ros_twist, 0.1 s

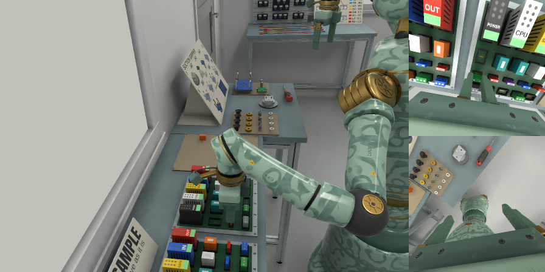R 393 -123 304, 0 0 -100, 0 -100 0, 110. L 250 592 41, 0 0 -100, 60 -80 0, 19. Base. Camera -103 999 621, 62 -58 -53, -71 -70 -6

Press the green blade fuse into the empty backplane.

right_twist: {linear: {x: 0.000, y: 0.000, z: 0.000}, angular: {x: 0.00, y: 0.00, z: 0.00}}
right_gripper: {position: 0.110}
left_twist: {linear: {x: -0.005, y: -0.003, z: -0.033}, angular: {x: 0.00, y: 0.00, z: -0.04}}
left_gripper: {position: 0.000}
cmd_vel: {linear: {x: 0.000, y: 0.000}, angular: {z: 0.00}}
